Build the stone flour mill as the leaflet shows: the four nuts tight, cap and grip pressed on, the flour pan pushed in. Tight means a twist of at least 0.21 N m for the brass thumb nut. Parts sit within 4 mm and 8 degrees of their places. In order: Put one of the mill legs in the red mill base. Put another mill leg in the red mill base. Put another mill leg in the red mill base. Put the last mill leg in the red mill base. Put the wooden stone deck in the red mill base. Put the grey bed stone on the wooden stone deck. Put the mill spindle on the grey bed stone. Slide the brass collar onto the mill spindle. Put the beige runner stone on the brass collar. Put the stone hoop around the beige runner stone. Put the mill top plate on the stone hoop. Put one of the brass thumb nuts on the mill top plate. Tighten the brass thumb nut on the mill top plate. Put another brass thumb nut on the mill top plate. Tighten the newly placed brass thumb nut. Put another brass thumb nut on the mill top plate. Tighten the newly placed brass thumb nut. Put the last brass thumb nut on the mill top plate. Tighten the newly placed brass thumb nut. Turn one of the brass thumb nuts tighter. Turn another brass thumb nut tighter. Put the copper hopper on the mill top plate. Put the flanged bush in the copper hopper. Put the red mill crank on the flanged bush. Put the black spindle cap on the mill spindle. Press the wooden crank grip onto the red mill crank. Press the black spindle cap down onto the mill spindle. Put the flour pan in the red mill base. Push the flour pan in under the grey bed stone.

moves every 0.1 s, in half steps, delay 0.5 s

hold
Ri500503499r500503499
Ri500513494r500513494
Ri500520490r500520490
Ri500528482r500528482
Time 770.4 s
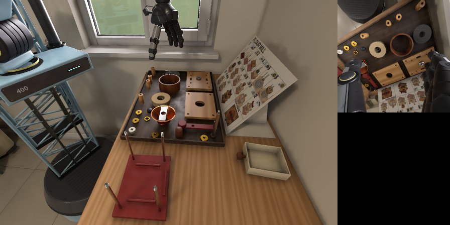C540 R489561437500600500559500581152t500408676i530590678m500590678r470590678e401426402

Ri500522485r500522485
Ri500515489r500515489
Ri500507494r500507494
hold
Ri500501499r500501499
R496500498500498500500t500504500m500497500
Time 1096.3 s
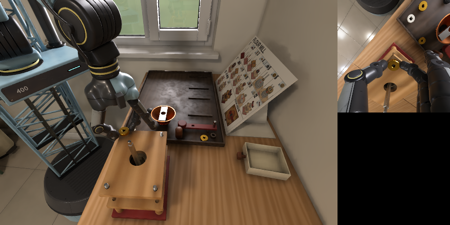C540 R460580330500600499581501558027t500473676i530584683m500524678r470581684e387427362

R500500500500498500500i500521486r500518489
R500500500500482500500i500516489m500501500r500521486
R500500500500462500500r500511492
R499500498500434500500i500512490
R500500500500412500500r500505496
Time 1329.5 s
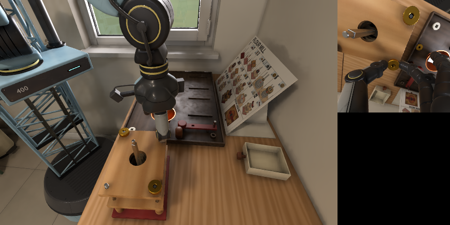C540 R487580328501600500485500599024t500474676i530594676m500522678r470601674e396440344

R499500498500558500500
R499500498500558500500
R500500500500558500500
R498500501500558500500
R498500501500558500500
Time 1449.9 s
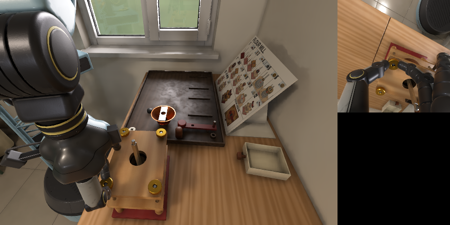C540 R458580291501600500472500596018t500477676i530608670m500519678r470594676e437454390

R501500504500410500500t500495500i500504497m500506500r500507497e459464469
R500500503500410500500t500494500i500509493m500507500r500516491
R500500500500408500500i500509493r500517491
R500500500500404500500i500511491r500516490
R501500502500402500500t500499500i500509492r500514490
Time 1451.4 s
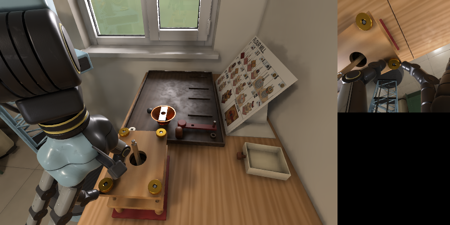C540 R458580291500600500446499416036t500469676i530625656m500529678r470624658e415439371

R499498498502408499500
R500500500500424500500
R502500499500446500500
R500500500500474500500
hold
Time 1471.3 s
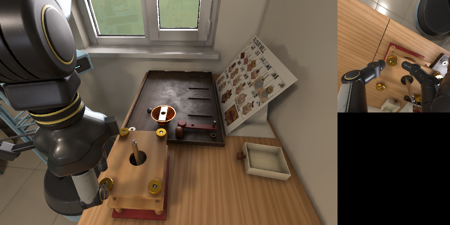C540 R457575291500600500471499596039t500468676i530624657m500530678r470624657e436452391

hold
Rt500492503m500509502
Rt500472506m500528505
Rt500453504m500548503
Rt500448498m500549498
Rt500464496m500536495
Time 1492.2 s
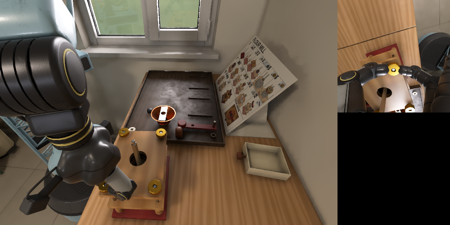C540 R458586291501600500409501542017t500478655i530619662m500519656r470616665e431450381

Ri500492505r500495503
Ri500493504m500477489
Ri500496502
R499504498500500500500r500497501
Ri500498500r500497501
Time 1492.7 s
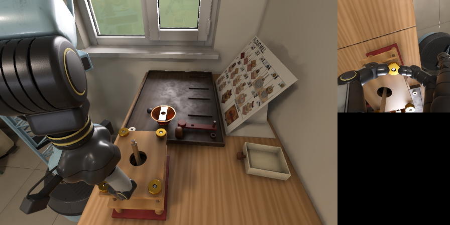C540 R458586291501600500409501543017t500479656i530608670m500519656r470609670e431450382

Ri500498501r500497501
R497504497i500497501r500495502
Ri500497501r500495502
Rr500495502
hold
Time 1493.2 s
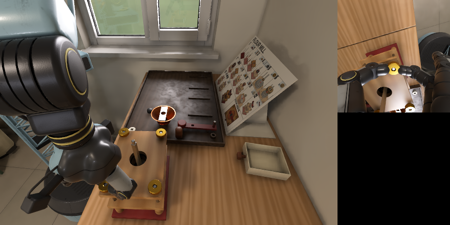C540 R458586291500600500409500542016t500479656i530599675m500519657r470603673e432450382

hold
Rt500515493
Rt500515493m500478489
hold
R489502480t500514494m500482491
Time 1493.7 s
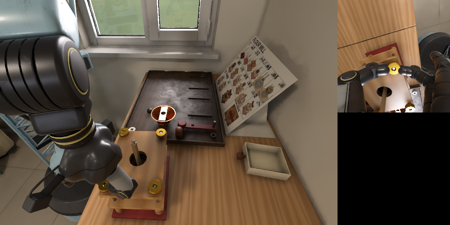C540 R458586291500600500409500542016t500479656i530595676m500519657r470596675e432450382

Rt500512495m500485493
Rt500512496m500485493
Rt500511496m500485492
Rt500512496m500483491
Rt500511495
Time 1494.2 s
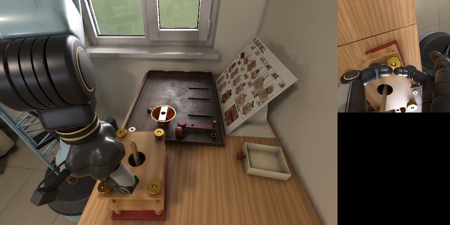C540 R459586293500600500409500542000t500487653i530595676m500507653r470595676e432450383

R493496485t500512496m500481490
R491496486m500480489
hold
Rt500494506i500530481m500502505r500530481
Rt500497505m500500504
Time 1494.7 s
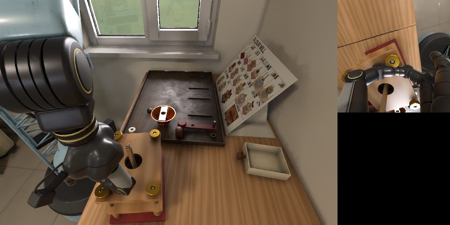C540 R459587292500600500409500542000t500493652i530595676m500506654r470595676e432450383

hold
Rt500499501m500499500
Rt500506497i500499500m500488494r500499500
Rt500507496i500497502m500487492r500497503
Rt500499499i500499501m500497497r500498501
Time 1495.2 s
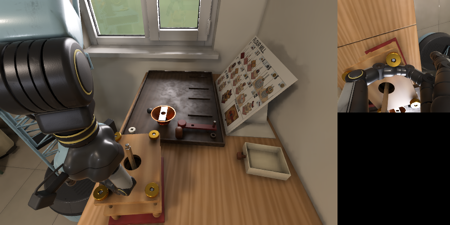C540 R459586292500600500409500542000t500492653i530600674m500507656r470601674e432450382

R498502488t500485503i500502498m500514502r500502499
Rt500480503i500503497m500523503r500503497
R498498488t500480503i500502498m500521503
R498496494t500484503m500515502
R499494498t500490502
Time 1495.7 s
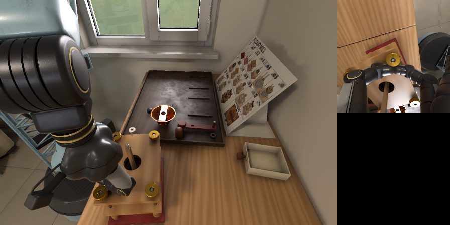C540 R458586292500600500409500542000t500490656i530621659m500507657r470622659e431450382

R501492502m500503501
R500488500t500498500
R500484500t500501500m500499500
R499484498
R497484497t500501500
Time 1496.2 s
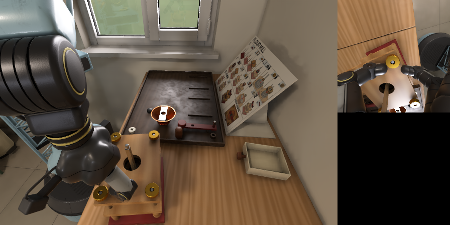C540 R458585290501600500409500543032t500472657i530625657m500527659r470624657e431450382

R499488496
hold
R500498500
hold
hold
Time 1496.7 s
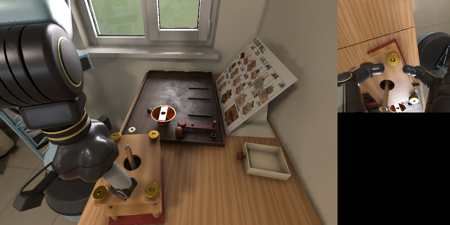C540 R458582290501600500410501543039t500468658i530625657m500530660r470625657e430448383

R500500500500496500500
R502500499500490500500
R500500497500482500500
R499498496500474500500
R499498496500466500500
R499498496500460500500
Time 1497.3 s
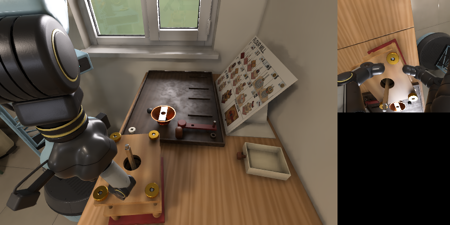C540 R458581290501600500409500542038t500468658i530625657m500530660r470625657e429448383

R499500496500458500500
R498498491500458500500
R498498494500460500500
R497500493500460500500
R498502494500460500500
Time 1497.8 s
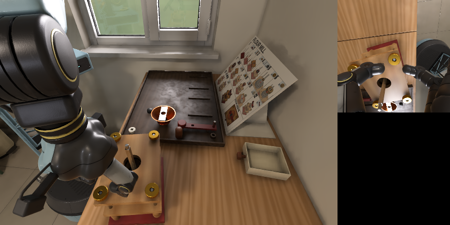C540 R458581289500600500403500525038t500468658i530625657m500530660r470625657e428446381

R497500493500460500500
R498498494500464500500
R499498496500468500500
R500498497500478500500
R500500500502486499500
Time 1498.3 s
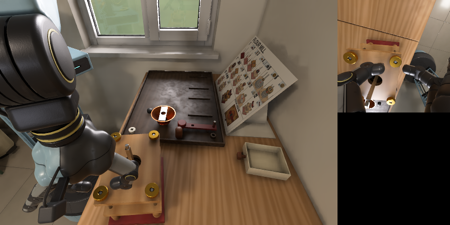C540 R457580288500600500401500488038t500468658i530625657m500530660r470625657e424444376

hold
R499500498500498500500
hold
hold
hold
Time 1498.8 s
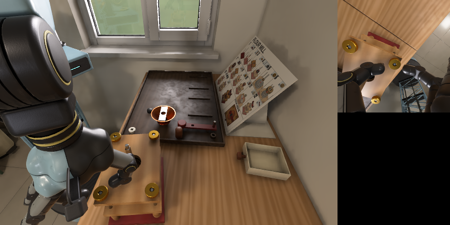C540 R457580286500600500409500459038t500468658i530625657m500530660r470625657e421443373

R497502500
R497504500497500500500
R499508498
R500510500500500500500
R499510498
R499508498
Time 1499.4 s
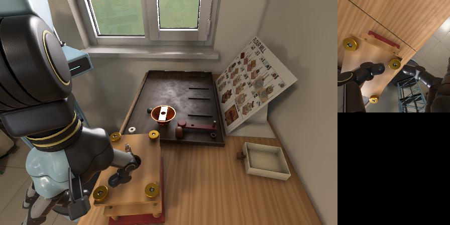C540 R457580286500600501410500456038t500468658i530625657m500530660r470625657e420443372

R500506500
R500508500
R500508500
R498506501
R501506502
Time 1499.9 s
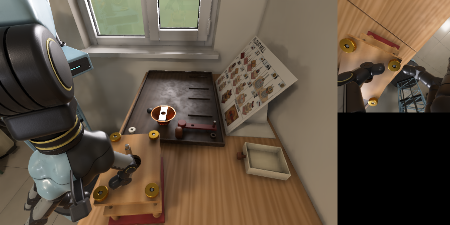C540 R457582286500600500410500456038t500468658i530625657m500530660r470625657e421443372

R501506502
hold
hold
hold
Rt500504500m500497500
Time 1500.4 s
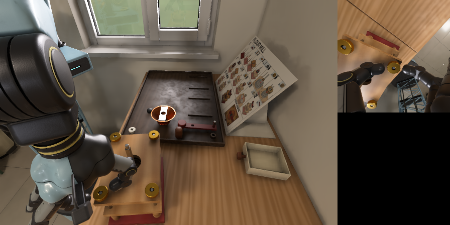C540 R457584286500600500410500456038t500468658i530625657m500530660r470625657e421444371

R499502498t500505500m500495500
Rm500495500
Rt500504500m500495500
Rm500495500
Rt500503500m500499500
Rt500498499
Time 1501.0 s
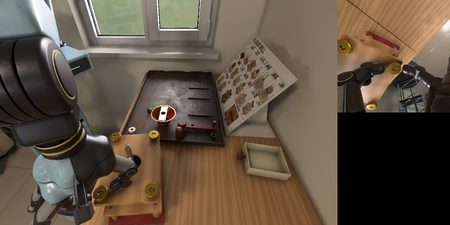C540 R457585286500600500410500456036t500469658i530625657m500528660r470625657e422444371

Rt500501498i500497502m500495497r500498502
Rt500505497i500493506m500489495r500494505
Rt500507497i500493506m500486494r500493506
Ri500492506r500492506
Rt500507497i500492506r500492506
Ri500492506r500492506
Ri500492505r500492505
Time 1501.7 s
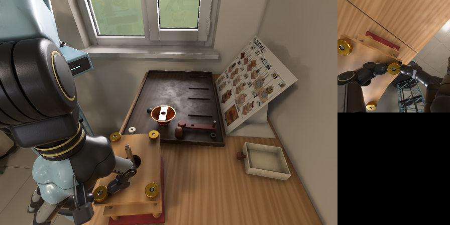C540 R457585286500600500410500456026t500473657i530623658m500523660r470624657e422444370

Ri500492505r500492505
Ri500492505m500488495r500492505
Ri500492505r500492505
Ri500492504r500492505
Rt500506498i500493503r500491504
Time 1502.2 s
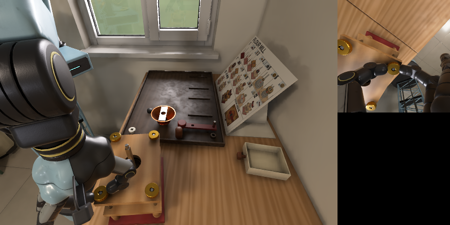C540 R456585286500600500410500456023t500475657i530612667m500521659r470612666e422444370

hold
Ri500496502
hold
hold
hold
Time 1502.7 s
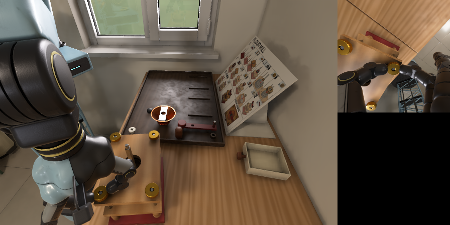C540 R456585286500600500410500456023t500475657i530599674m500521659r470600674e422444370

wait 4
Rt500510495i500502499m500481490r500502500
R500502500t500514493m500476487r500501500
Ri500501499
Rt500515493m500475486r500498501
Ri500499500
hold
hold
R502500499500506500500
R502500499500512500500
R500500500500514500500
R500502500500516500500
R502500499500516500500
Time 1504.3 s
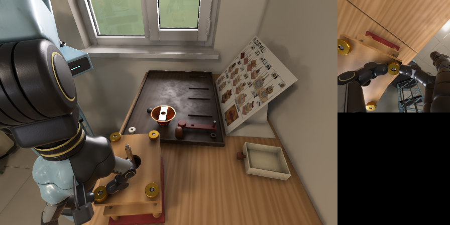C540 R456585286500600500410500456022t500476657i530595676m500521659r470595676e422444370

R502500499500516500500
R500502497500514500500
R500502497500514500500
R500502497500516500500
R502502499500516500500
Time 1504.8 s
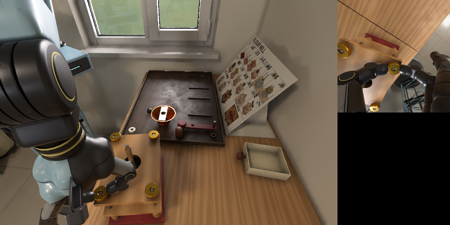C540 R456585286500600500407500464022t500476657i530594676m500521659r470595676e423445371

R500502500500516500500
R503500500500514500500
R501498502500514500500
R501498502500514500500
hold
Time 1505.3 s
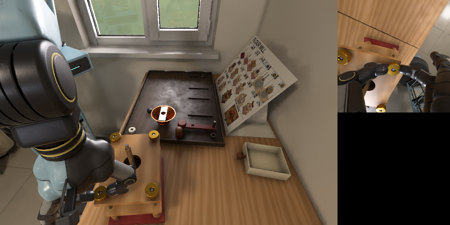C540 R457586286500600500403500477021t500476657i530594676m500520659r470595676e424446372

R503500500500504500500t500513493m500478488
hold
hold
R500500500500506500500
R501500502500510500500
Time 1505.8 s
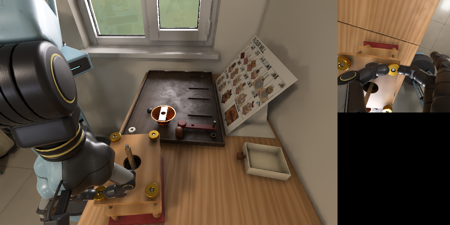C540 R456586286500600500401500490016t500478656i530594676m500517658r470595676e425447373

R501498502500512500500
R501498502500514500500e510508510
R501500502500514500500
R500500500500500500500
hold
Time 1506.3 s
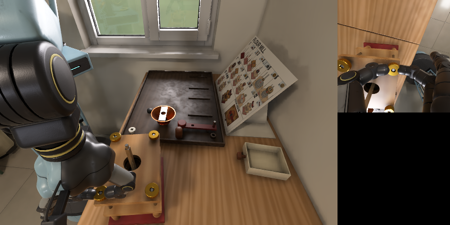C540 R456586286500600500400500493016t500479656i530594676m500518658r470595676e426447374

hold
hold
hold
R500500500500506500500
R502500499500510500500
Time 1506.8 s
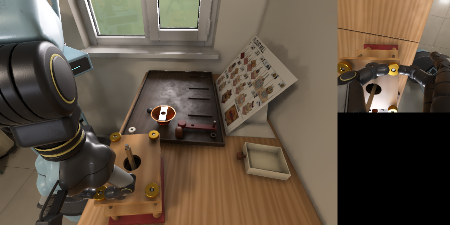C540 R456586286500600500400500498016t500479656i530594676m500518658r470595676e427448375

R502500499500514500500
R502500499500514500500
R500500500500514500500
R502500499500514500500
R500500500500498500500
hold
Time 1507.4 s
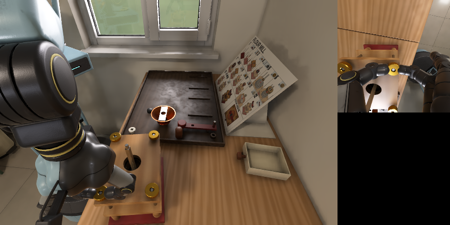C540 R456586286500600500400500500016t500479656i530594676m500518658r470595676e427448375

hold
hold
hold
Rt500509496m500484493
Rt500502499m500496499
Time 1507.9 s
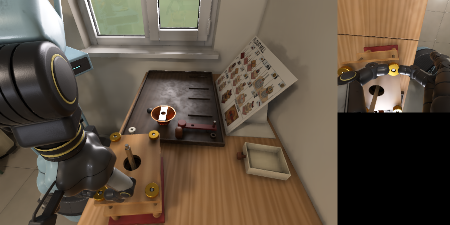C540 R456586286500600500400500507016t500479656i530594676m500518658r470595676e428448376

Rt500499500m500499500
Rm500500499
Rt500499499m500500499
Rm500500499
Rt500496500i500502499m500503500r500502499
Rt500492502i500513494m500508501r500514493
Rt500489503i500517491m500511501r500519489
Rt500494501i500520488m500507501r500519489
Rt500496501i500517488r500515489
Rt500499501i500512491r500512491
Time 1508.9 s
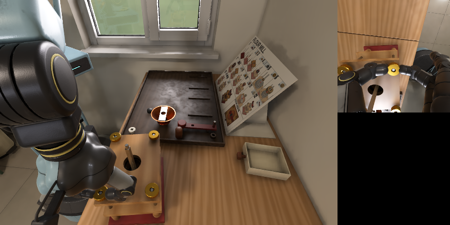C540 R456586286500600500400500505021t500476656i530594676m500520659r470595676e428448375

Ri500508493r500505496
Ri500505496r500507494
hold
Rr500503497
R500500500
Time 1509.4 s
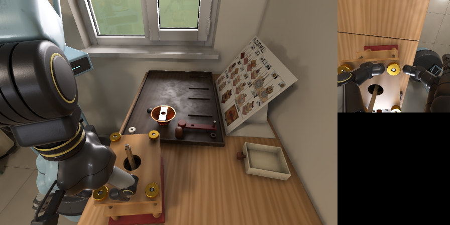C540 R456586286500600500400500505039t500468657i530618662m500530660r470617663e428448376

R500496500
R499486498
R497474500
R494464505500496500500
R484462515500490500500t500501499
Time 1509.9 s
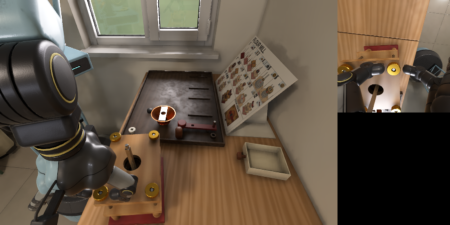C540 R457585286500600500400500506039t500468658i530625657m500530660r470624658e428448375

R475466526500482500500
R468476534500478500500
R469484538501476502500
R470488540501474502500
R473488543501474502500
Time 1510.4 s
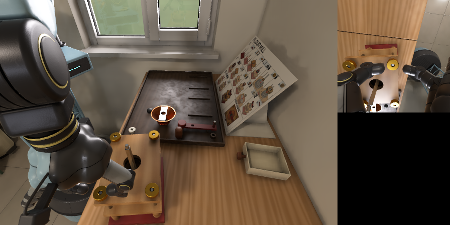C540 R456580286500600500400500504039t500468658i530625657m500530660r470625657e426446377

R475488549501472502500
R482490551500472500500
R493496552500472500500
R503500552501472502500
R513504551501472502500
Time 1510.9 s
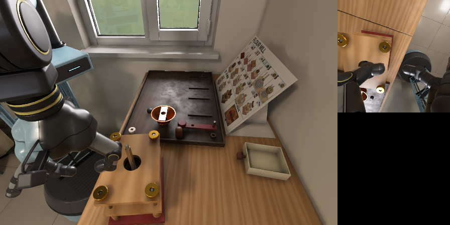C540 R448575296500600500401500483039t500468658i530625657m500530660r470625657e416437382

R516506551501474502500
R519506549500476500500
R521508548502478499500
R524510545502478499500
R524514542500480500500
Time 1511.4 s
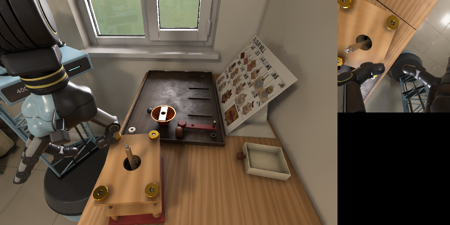C540 R446573309500600500409500459039t500468658i530625657m500530660r470625657e406430388

R521522532500482500500
R518528522500486500500
R512522511
R507512505500496500500
R501504502
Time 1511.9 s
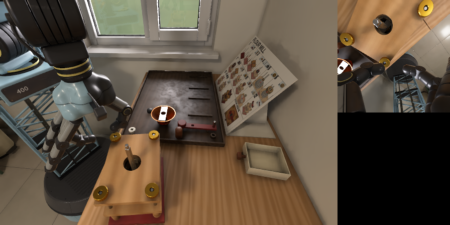C540 R451576321500600500420500440039t500468658i530625657m500530660r470625657e404428392

hold
hold
R500500500
hold
R503502500
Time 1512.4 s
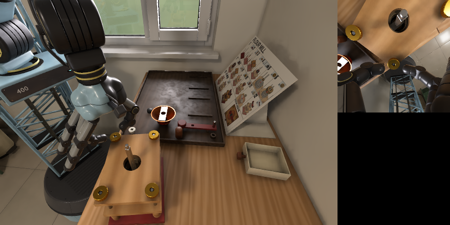C540 R455580325500600500425500433039t500468658i530625657m500530660r470625657e407429392

R503504500503500500500
R501506502
R500508500
R500508500
R500510500
R500510500
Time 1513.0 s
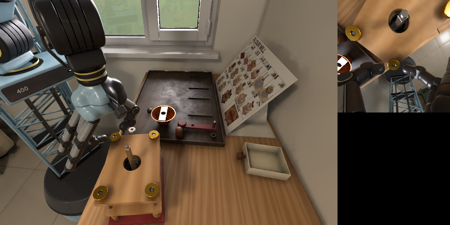C540 R455581325500600500425500433039t500468658i530625657m500530660r470625657e407429392

R500510500
R500508500
R500506500
R500506500
R501506502
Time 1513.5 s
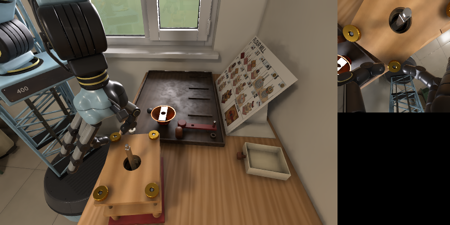C540 R455583325500600501425500434039t500468658i530625657m500530660r470625657e409431391

hold
hold
R499500498
Rt500504500m500496500
Rt500505500
